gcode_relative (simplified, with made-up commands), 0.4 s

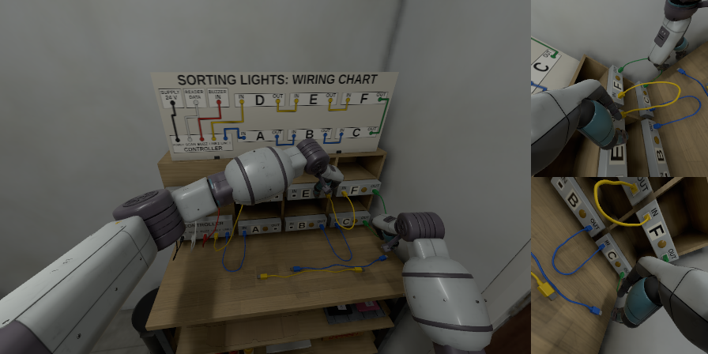R 701 -472 112, 13 -39 -91, 98 18 6, 14, tips 21 34 153, 23 82 155, 9 55 93. L 808 -228 268, 38 10 -92, -42 90 -8, 13, tips 21 -35 154, 23 -82 155, 8 -54 93. Base. Head 0 29. Camera 157 0 694, 88 0 -48, 0 -100 0

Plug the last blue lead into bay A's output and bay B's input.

T1 G91 G1 X3.6 Y-12.5 Z-53.0 A-0.8 B0.4 C3.5 S14.0
T2 G91 G1 X-23.5 Y26.1 Z-3.2 A0.5 B-0.3 C9.4 S12.7
